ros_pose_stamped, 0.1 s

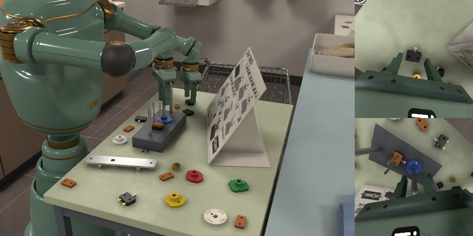R 416 25 125, 0 0 -100, -63 78 0, 36. L 443 286 31, 0 0 -100, 60 -80 0, 57. Base. Camera 814 -1149 662, -26 86 -44, 96 29 0
right_pose: {position: {x: 0.4164, y: 0.0254, z: 0.1249}, orientation: {x: 0.333, y: -0.943, z: -0.001, w: 0.001}}
right_gripper: {position: 0.0356}
left_pose: {position: {x: 0.4431, y: 0.2857, z: 0.0314}, orientation: {x: 0.948, y: 0.317, z: -0.001, w: 0.001}}
left_gripper: {position: 0.0575}
base: {forward: 0.0000, left: 0.0000, turn_left: 0.000}

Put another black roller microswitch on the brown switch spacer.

right_pose: {position: {x: 0.4165, y: 0.0261, z: 0.1529}, orientation: {x: 0.333, y: -0.943, z: 0.000, w: 0.002}}
left_pose: {position: {x: 0.4430, y: 0.2856, z: 0.0315}, orientation: {x: 0.948, y: 0.317, z: -0.001, w: 0.001}}
